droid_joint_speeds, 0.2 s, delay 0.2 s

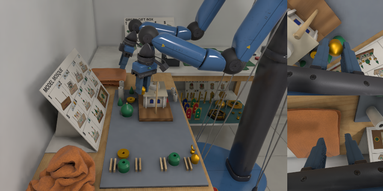R joints -1 19 82 3 -81 -9, 624 -196 128, 33 6 -94, -17 98 0, 40. L joints -9 13 97 0 -105 -41, 523 145 157, 9 -1 -100, 77 63 6, 27. Torso joints 785. Base. Camera 556 904 574, -4 -86 -51, -100 4 2

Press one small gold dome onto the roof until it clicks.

[0.00, 0.01, -0.01, 0.00, 0.00, 0.00, 0.58, -0.32, -0.09, 0.09, 0.02, -0.16, 0.04, 0.99, 0.000, 0.000, 0.000, 0.00]
